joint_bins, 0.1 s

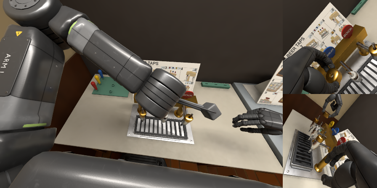R joints 108 115 -111 112 142 -72 -83, 251 -387 221, 14 38 -91, 31 86 40, 26, tips 15 26 124, 24 67 126, 7 68 126, -10 40 66, -21 39 60. L joints 115 9 -92 132 73 -87 109, 282 -58 285, 0 0 -100, -96 29 0, 29, tips 16 -23 125, 23 -68 125, 6 -67 125, -10 -43 56, -22 -42 51. Torso joints 316. Base. Head 7 52. Camera 76 5 620, 60 8 -80, 12 -99 -1

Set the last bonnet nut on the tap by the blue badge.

128 128 128 128 128 128 128 70 128 128 128 128 128 128 128 128 128 128 128 128 128 128 128 127 120 126 123 128 125 136 38 128 128 128 128 128 128 128 128 128 128 128 128 128 128 128 128 128 128 128 128 128
